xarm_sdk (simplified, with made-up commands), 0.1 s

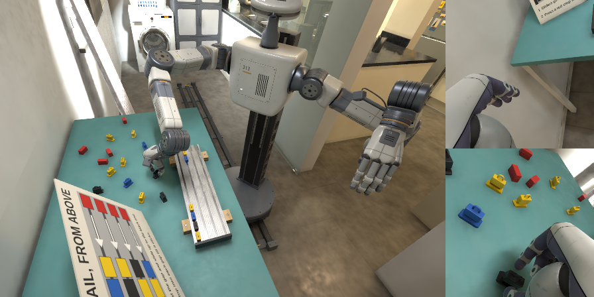R 603 -142 29, 0 0 -100, -2 -100 0, 13, tips 15 27 124, 15 66 126, 6 43 74, -10 41 66, -21 39 59. L 407 463 240, 0 0 -100, -100 0 0, 96, tips 15 12 123, 21 -106 124, 4 -106 125, -13 -107 122, -28 -104 102. Base. Camera 973 347 663, -66 -37 -66, -54 84 7
right.set_servo_cartesian([603.4, -142.2, 29.1, 179.8, 0.2, -1.2])
right.set_gripper_position(116)
right.move_thumb(14.6, 26.8, 124.1)
right.move_index(15.0, 66.3, 125.7)
right.move_middle(6.4, 43.4, 73.9)
right.move_ring(-10.2, 40.8, 65.6)
right.move_little(-21.2, 39.3, 59.1)
left.set_servo_cartesian([407.4, 463.2, 240.1, 180.0, 0.1, -90.0])
left.set_gripper_position(850)
left.move_thumb(15.0, 12.0, 123.1)
left.move_index(21.1, -105.7, 124.2)
left.move_middle(4.0, -106.2, 125.3)
left.move_ring(-12.5, -106.9, 121.5)
left.move_little(-28.1, -104.4, 102.2)
base.move(0.0, 0.0, 0.0)

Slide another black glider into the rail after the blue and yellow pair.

right.set_servo_cartesian([603.5, -142.2, 26.1, 179.9, 0.0, -1.1])
right.set_gripper_position(59)
right.move_thumb(14.6, 30.8, 124.1)
right.move_index(15.0, 60.4, 125.7)
right.move_middle(6.3, 43.5, 73.9)
right.move_ring(-10.3, 40.7, 65.2)
right.move_little(-20.9, 39.4, 59.1)
left.set_servo_cartesian([406.8, 463.1, 240.4, 180.0, 0.1, -90.0])
base.move(0.1, 0.1, 0.0)
